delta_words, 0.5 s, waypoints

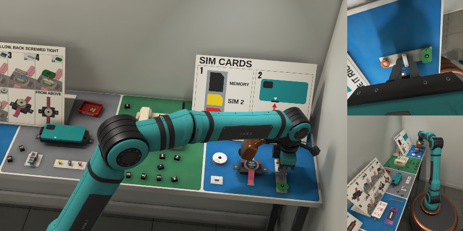R 393 1287 1083, 0 100 0, -10 0 -100, 18. Camera 1312, 1 69 72, 100 -2 0

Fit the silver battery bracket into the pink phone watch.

R left 1 tipaway 0 close 8
